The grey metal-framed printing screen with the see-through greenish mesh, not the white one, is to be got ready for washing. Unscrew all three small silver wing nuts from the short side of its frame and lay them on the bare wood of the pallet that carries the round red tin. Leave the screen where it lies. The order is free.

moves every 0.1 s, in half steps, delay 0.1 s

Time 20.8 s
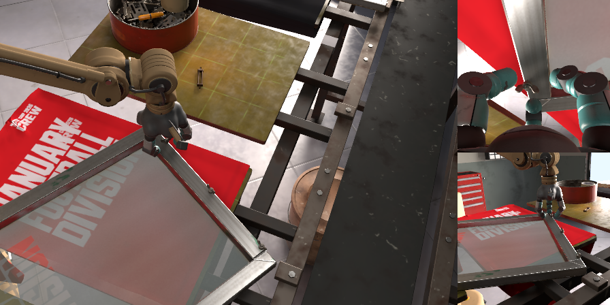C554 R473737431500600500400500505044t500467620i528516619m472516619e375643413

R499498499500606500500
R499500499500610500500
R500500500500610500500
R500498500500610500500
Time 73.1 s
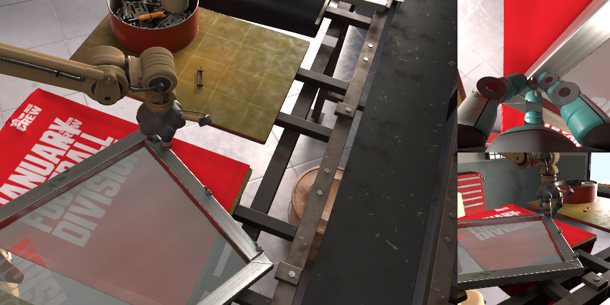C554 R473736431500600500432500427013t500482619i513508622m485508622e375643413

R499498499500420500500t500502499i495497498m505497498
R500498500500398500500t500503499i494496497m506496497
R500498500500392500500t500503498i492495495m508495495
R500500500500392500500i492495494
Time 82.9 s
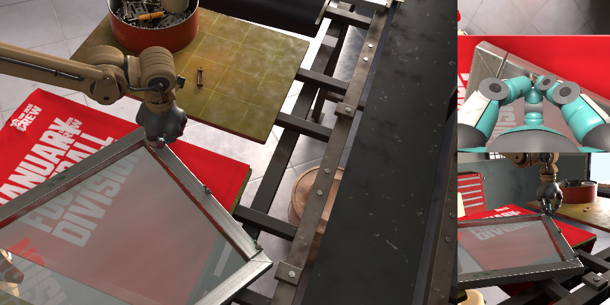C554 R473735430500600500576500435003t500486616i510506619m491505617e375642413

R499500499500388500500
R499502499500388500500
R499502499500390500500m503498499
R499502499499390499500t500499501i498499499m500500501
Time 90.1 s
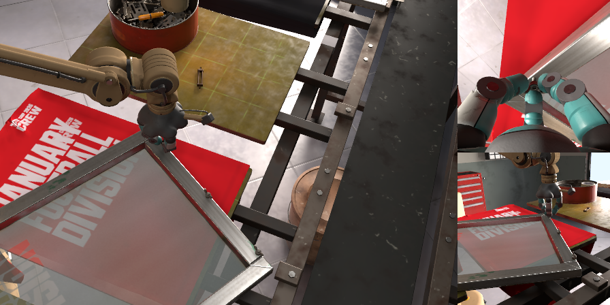C554 R474735429499600500442500419012t500482618i514508619m487508619e375643412

R493498507500436500500t500503498i495497497m505497496
R496498504500406500500t500504498i495497497m506496496
R499498501500392500500t500505497i495497497m507496495
R500498500500390500500m507495494
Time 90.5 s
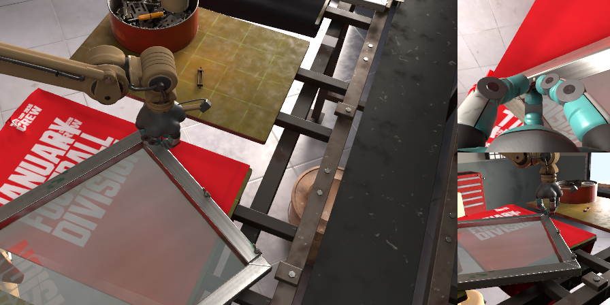C554 R473735430499600500491500400009t500483618i512507618m487507619e375643413

R500498500500392500500i496498497
R500500500500392500500
R500502500501390501500i497499499m504497498
R500502500501390501500m505497498
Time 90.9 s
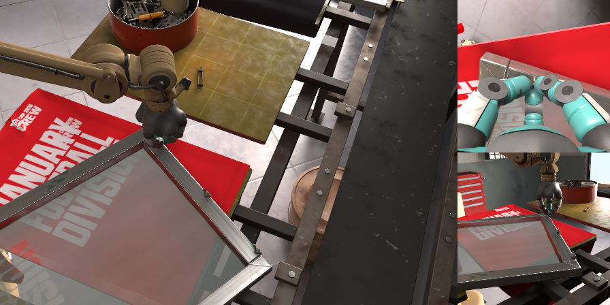C554 R473735430500600499565500424005t500485617i511506617m489506617e375642413

R503502500501390501500m505496497
R503502500501392499500i497498498m505496497
R503504500503392500500i496498498m505496497
R501504501501390501500i496498498m504497497
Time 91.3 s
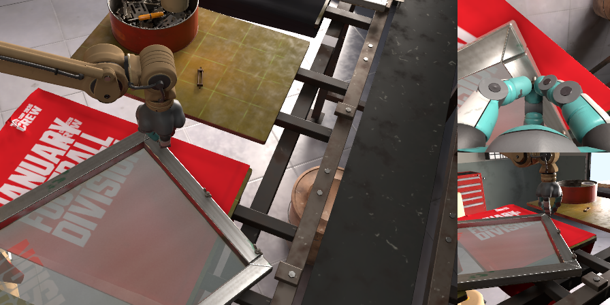C554 R473735430500600499599500484004t500486616i511506618m490506618e375642413

R501504501500390500500m504496497
R501504501500390500500m504496497
R503504503501390501500m504496497
R503504503501390501500m504496497
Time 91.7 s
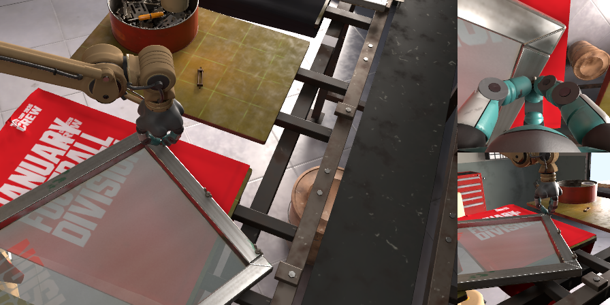C554 R473734430500600499580500560004t500486616i510506619m491505618e375642413

R503504503501390501500m504496496
R500504503500390500500m503496496
R500504503500392500500m503496496
R500504503500392503500m504496496
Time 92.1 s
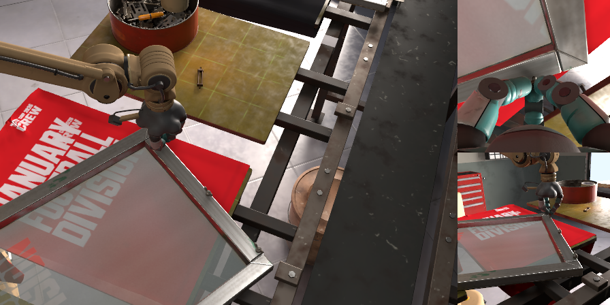C554 R473734430500600500502500600004t500486616i510506619m491505618e375642413

R501504501500390503500m504496497
R501504501500390500500m504496497
R499504501500390500500m504496497
R499504501500390500500m504496496
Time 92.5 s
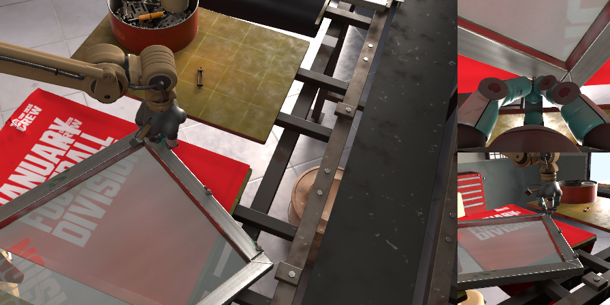C554 R473734430500600500430500571003t500486616i510506619m491505618e375642413

R499504501499390501500t499502499m504496496
R500504500499398501500t499502499m504496496
R500504500500436500500t499502499m504495496
R499504499500476500500m504495496
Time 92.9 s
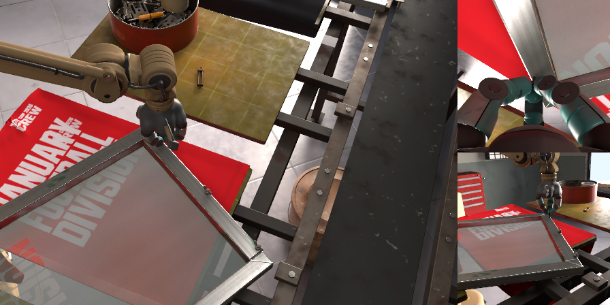C554 R473734431500600500400500504003t500486616i510506619m491505618e375642413

Rm504495496
Rm504495496
Ri497498498m503496497
Rt500500499i499499499m501499499
R499506499t500499500i501500499m499500499
R499508499i502501498m498501498
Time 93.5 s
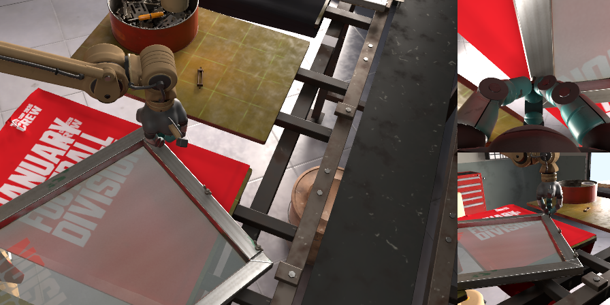C554 R473734430500600500400500499004t500486616i510506619m491505618e375642413

Rt500499501i502501498m498501498
R499508499t500498500i503502498m498501498
R499508499500508500500t500496500i504503499m496502499
R499506499500546500500t500490501i510506501m490506501
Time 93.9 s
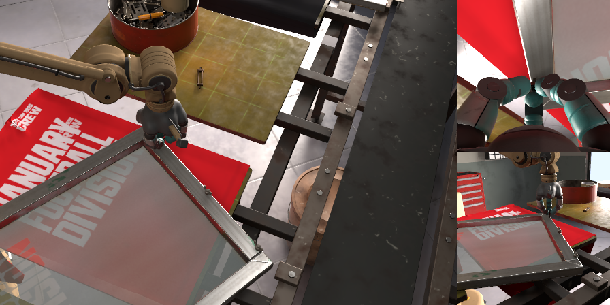C554 R473735431500600500400500501009t500484616i513507616m488507615e375643413

R499504499500588500500t500484502i516509502m484510503
R499502499499608499500t500486503i519511502m480511504
R499500501497610500500i514508502m487507503
R499498501500610500500i505503502m494503502
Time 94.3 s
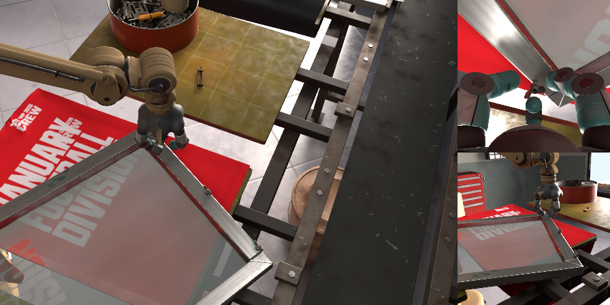C554 R473736430500600499424500566043t500469619i529516618m472516618e375643413

R500498500500610500500m499500501
R500498497500610500500i498499501
R499500499500608500500
R500500500500608500500
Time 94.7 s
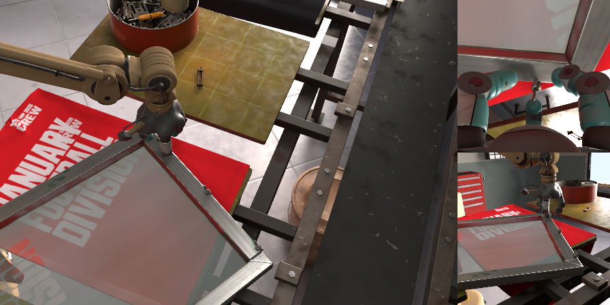C554 R473736430500600500495500600045t500468619i529517619m471517619e375643413

R500500500500610500500
R500500500500610500500
R500498500500610500500
R500498500500610500500
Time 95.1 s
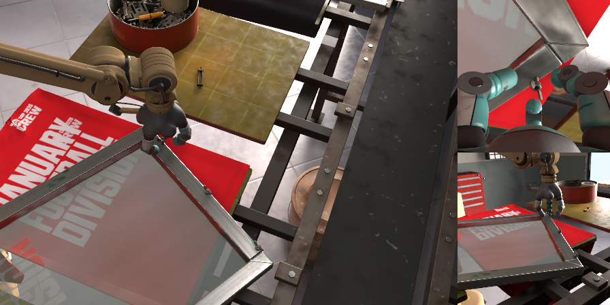C554 R473736430500600500569501573045t500467619i529517619m471517619e375643413

R499500499500610500500
R499500499500608500500
R500498500499608499500
R500498500499610499500
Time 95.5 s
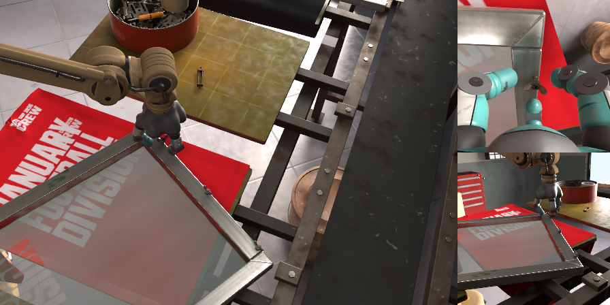C554 R473736430499600499600501501045t500467619i529517619m471517619e375643413

R499500501501610499500
R499500499501610499500
R499498499500610500500
R500498500500610500500
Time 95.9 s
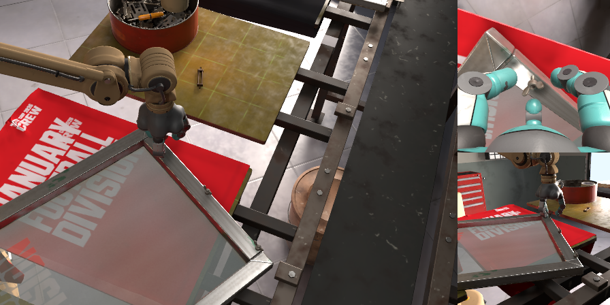C554 R473736430500600500577500436045t500467619i529517619m471517619e375643413

R499500501500608500500
R499500499500608500500
R499498499499610499500
R500498500499610499500
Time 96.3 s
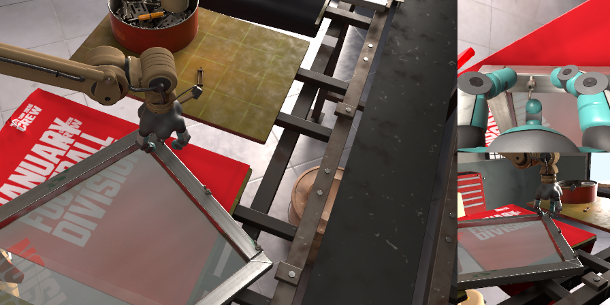C554 R473736430500600500497500400045t500467619i529517619m471517619e375643413

R499500501500602500500
R500500500500564500500
R500500500500524500500
hold
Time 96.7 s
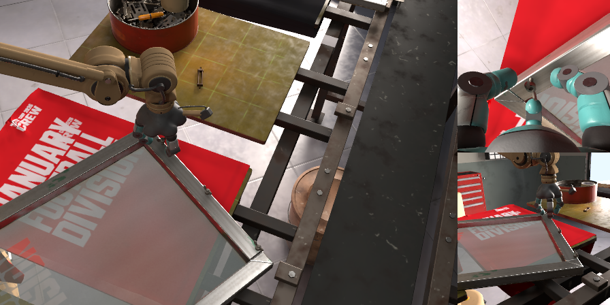C554 R473736430500600500450500413045t500467619i529517619m471517619e375643413

hold
R499498499500500500500t500501500i499499500m501500500
R499496499500502500500t500505500i496498500m504498500
Rt500508500i493496500m507496500
R499498501500502500500t500511500i490494500m509495500
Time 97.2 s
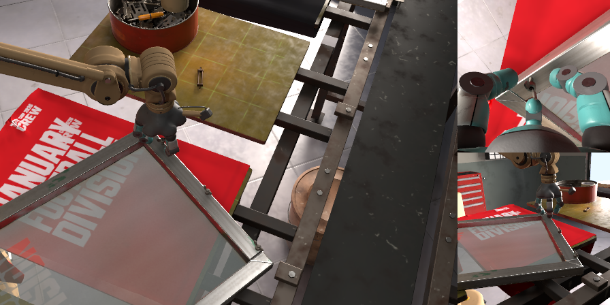C554 R473736430500600500449500414039t500471620i526515620m474515619e375643413

R499498501501504499500t500511500i489494503m511494503
Rt500505500i492496503m509495503
R500498500500502500500t500503500m506497502
R500498500500502500500t500502499i494497499m506497499
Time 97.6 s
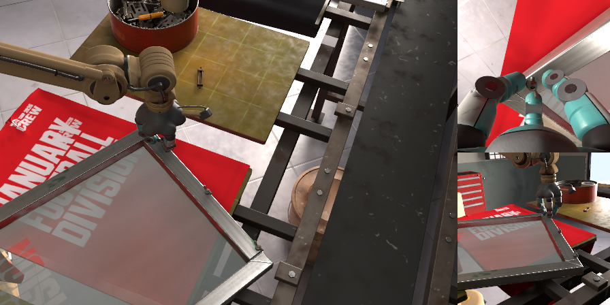C554 R473735431500600500448500415021t500479620i518511624m482511624e375642413

R500498500499504499500t500505498i493496495m507496495
R499496499499496499500t500506497i492495494m508495493
R499498499500456500500t500504498i496497496m506497495
R499498499500414500500t500503498i497498497
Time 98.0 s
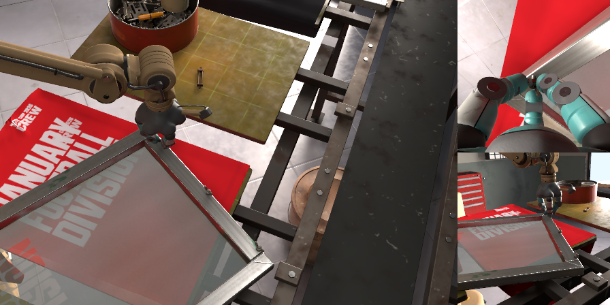C554 R473735431500600500458500409012t500483619i513508621m486508621e375642413

R500496500500394500500i496497496
R500496500500390500500i494496496m505497497
R500498500500388500500t500503498i493496494m507496495
R500498500500388500500t500504498i492495494m508496494
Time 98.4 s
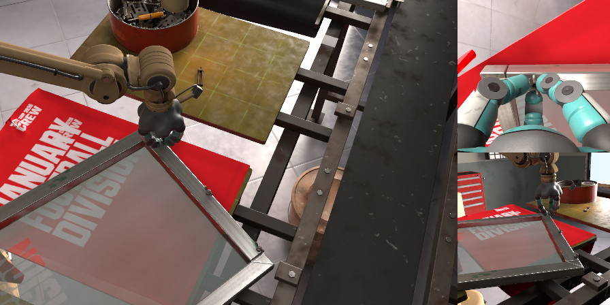C554 R473735431501600500525500403011t500484618i513507620m485508621e375642413

R499498501499390501500m509495494
R499498501499388501500t500503498m508496494
R499498501500388500500i492495494
R500498500500390500500m506497496
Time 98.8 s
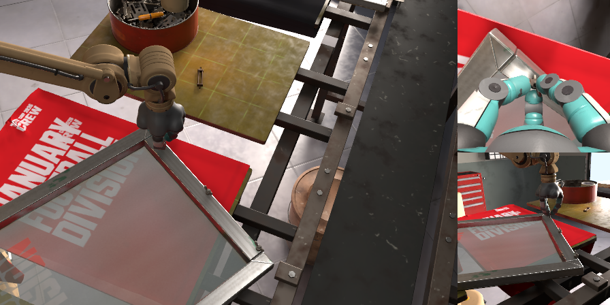C554 R473735431500600500588500452009t500485617i513507619m487507619e375642413

R500498500500390500500m506498496
R499498501500390500500m505498496
R499498501499390501500m506498496
R499498501499388501500i491495493m506498496
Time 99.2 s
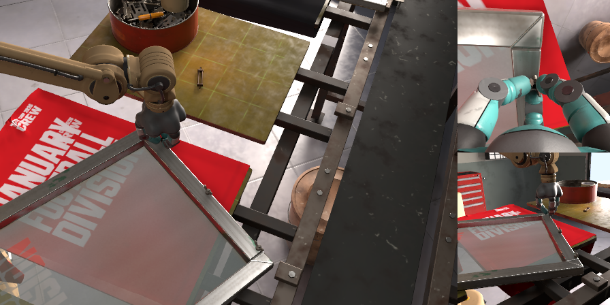C554 R473735431500600500592500540009t500485617i513507619m487507619e375642413

R497498500500388500500m506498496
R497496500500390500500m506498496
R497496500499390499500m506498496
R497498500499388499500m506499497
